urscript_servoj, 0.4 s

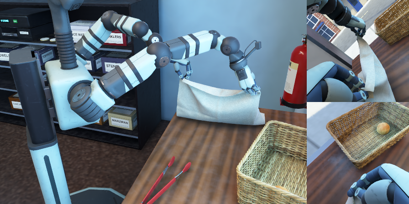R joints 125 7 14 37 59 -46 84, 692 -366 222, 76 8 -65, -42 -71 -57, 0, tips 10 51 97, 17 39 102, 2 51 108, -11 41 102. L joints 133 1 78 89 52 -2 -23, 497 -145 221, 12 -15 -98, -83 52 -18, 0, tips 13 -37 103, 18 -47 105, 3 -45 104, -10 -42 102. Torso joints 604. Camera -61 -1083 673, 36 81 -46, 91 -42 -4
servoj([2.1780, 0.1268, 0.2380, 0.6448, 1.0297, -0.8113, 1.4626]) # right
rq_move(255) # right
set_thumb([0.010, 0.051, 0.097]) # right
set_index([0.017, 0.039, 0.102]) # right
set_middle([0.002, 0.051, 0.108]) # right
set_ring([-0.011, 0.041, 0.102]) # right
servoj([2.3140, 0.0201, 1.3587, 1.5466, 0.9101, -0.0332, -0.3980]) # left
rq_move(255) # left
set_thumb([0.013, -0.037, 0.103]) # left
set_index([0.018, -0.047, 0.105]) # left
set_middle([0.003, -0.045, 0.104]) # left
set_ring([-0.010, -0.042, 0.102]) # left
set_torso([0.604])

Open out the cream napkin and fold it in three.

servoj([2.1905, 0.1447, 0.2575, 0.6815, 1.0394, -0.7809, 1.4552]) # right
set_thumb([0.014, 0.051, 0.098]) # right
set_index([0.017, 0.038, 0.102]) # right
set_middle([0.004, 0.041, 0.103]) # right
servoj([2.3053, 0.0196, 1.3600, 1.5557, 0.9000, -0.0272, -0.3984]) # left
rq_move(254) # left
set_thumb([0.014, -0.043, 0.101]) # left
set_index([0.017, -0.041, 0.103]) # left
set_middle([0.004, -0.044, 0.103]) # left
